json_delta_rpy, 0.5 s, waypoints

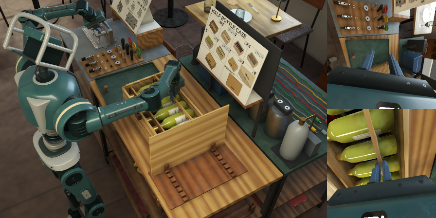R 602 -132 175, 1 0 -100, 99 -12 1, 7. L 489 354 390, 52 11 -84, 80 -41 44, 40. Base. Camera -240 -1199 1483, 41 56 -72, 81 -59 0

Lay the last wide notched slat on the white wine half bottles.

{"right": {"position": {"x": -0.7, "y": 0.4, "z": -24.5}, "rotation": {"roll": 0.1, "pitch": 0.2, "yaw": 0.0}, "grip": 0.00}, "left": {"position": {"x": -0.1, "y": 0.0, "z": 0.0}}, "base": {"forward": 0.0, "left": 0.1, "turn_left": 0.0}}
